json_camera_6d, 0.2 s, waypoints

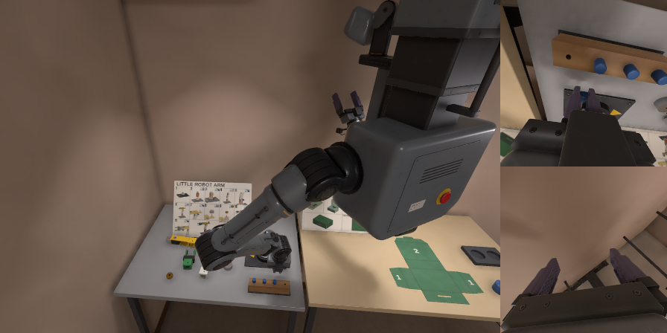R 419 -315 1119, -26 -95 18, -92 19 -35, 94. L 121 458 1123, 1 71 71, -100 -5 7, 14. Base. Camera 1017, 1 -87 -50
{"right": {"position": [0.419, -0.315, 1.119], "rotation": [-0.300, 0.255, 0.919, -0.917, 0.190, -0.352], "gripper": 0.094}, "left": {"position": [0.121, 0.458, 1.123], "rotation": [-0.082, 0.705, -0.705, -0.997, -0.049, 0.067], "gripper": 0.014}, "base": [0.000, 0.000, 0.000]}

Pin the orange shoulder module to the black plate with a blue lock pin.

{"right": {"position": [0.419, -0.315, 1.119], "rotation": [-0.300, 0.255, 0.919, -0.917, 0.189, -0.352], "gripper": 0.094}, "left": {"position": [0.082, 0.453, 1.140], "rotation": [-0.070, 0.704, -0.707, -0.998, -0.044, 0.055], "gripper": 0.000}, "base": [0.000, 0.000, 0.000]}
